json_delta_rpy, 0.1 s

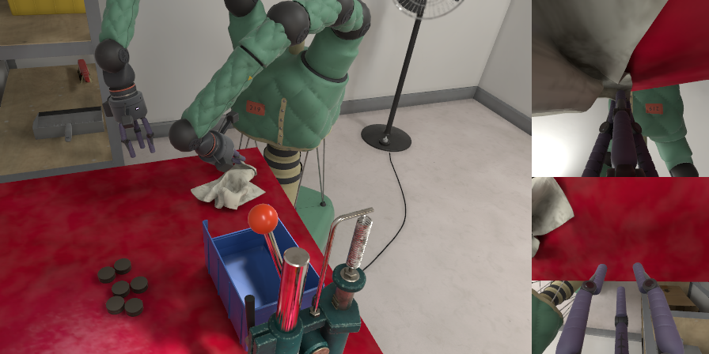R 589 -179 801, 2 24 -97, 95 -32 -6, 45. L 441 32 754, -74 20 -64, 9 -92 -39, 4. Camera 1326 480 1442, -74 -30 -60, -42 90 7

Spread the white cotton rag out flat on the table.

{"right": {"position": {"x": 0.0, "y": 1.3, "z": 0.2}}, "left": {"position": {"x": 0.0, "y": 0.2, "z": 0.5}, "rotation": {"roll": -0.5, "pitch": -2.0, "yaw": 0.0}, "grip": 0.06}}
